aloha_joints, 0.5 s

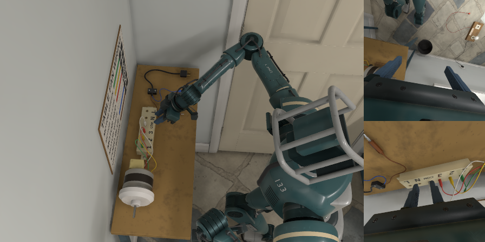R joints 108 65 -116 114 61 -56 60, 531 -302 72, 60 0 -80, 0 100 0, 28. L joints -18 128 46 117 132 -91 49, 336 247 261, 0 0 -100, 0 100 0, 110. Torso joints 324. Base. Camera 406 554 1405, 2 -54 -84, -100 -6 2
[-0.317, 2.242, 0.806, 2.036, 2.307, -1.590, 0.854, 1.00, 1.889, 1.139, -2.019, 1.996, 1.065, -0.984, 1.047, 0.26, 0.324, 0.000, 0.000, 0.000]

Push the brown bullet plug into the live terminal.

[-0.318, 2.242, 0.806, 2.036, 2.306, -1.590, 0.853, 1.00, 1.930, 1.046, -1.979, 1.756, 1.553, -1.242, 0.701, 0.26, 0.324, 0.000, 0.000, 0.000]
